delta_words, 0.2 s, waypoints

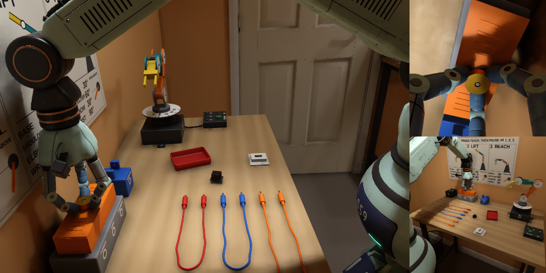R -236 332 455, 1 100 0, -97 1 24, 22, tips 0 -19 146, 17 9 146, -16 9 146. Base. Camera 433, -3 43 90, 100 6 0

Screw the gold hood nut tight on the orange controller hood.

R left 1 up 1 near 1 cw 17 close 15t500506497i494497497m506497497 B500500500
